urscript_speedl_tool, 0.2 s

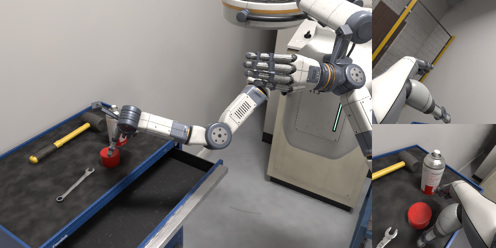R -239 680 948, -42 91 6, 16 0 99, 96, tips 15 -12 123, 21 106 124, 4 106 125, -13 107 122, -28 104 102. L 146 278 684, -94 1 34, 31 40 86, 96, tips 15 12 123, 21 -106 124, 4 -106 125, -13 -107 122, -28 -104 102. Camera 1727, 0 54 84, 100 0 0

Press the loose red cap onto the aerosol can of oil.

speedl(in_tool([0.005, 0.007, 0.117, 0.00, 0.00, 0.00]), a=5) # right
rq_move(0) # right
set_thumb([0.000, 0.000, 0.000]) # right
set_index([0.000, 0.000, 0.000]) # right
set_middle([0.000, 0.000, 0.000]) # right
set_ring([0.000, 0.000, 0.000]) # right
set_little([0.000, 0.000, 0.000]) # right
speedl(in_tool([0.000, 0.000, 0.000, 0.00, 0.00, 0.00]), a=5) # left
rq_move(0) # left
set_thumb([0.000, 0.000, 0.000]) # left
set_index([0.000, 0.000, 0.000]) # left
set_middle([0.000, 0.000, 0.000]) # left
set_ring([0.000, 0.000, 0.000]) # left
set_little([0.000, 0.000, 0.000]) # left
